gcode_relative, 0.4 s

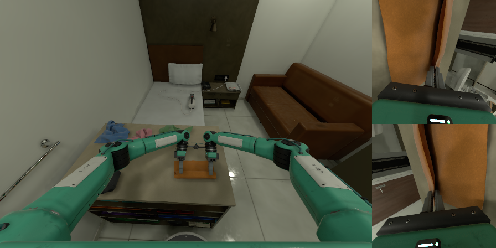R 485 -143 823, -75 3 -66, 66 -3 -75, 7. L 494 29 824, -76 4 -65, -65 3 76, 3. Base. Head 0 42. Camera 140 -1 1520, 74 0 -67, 0 -100 0

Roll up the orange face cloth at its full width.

T1 G91 G1 X1.8 Y0.3 Z0.2 A0.0 B0.0 C0.0 S5.0
T2 G91 G1 X3.5 Y-0.1 Z-0.4 A0.0 B0.0 C0.0 S6.0
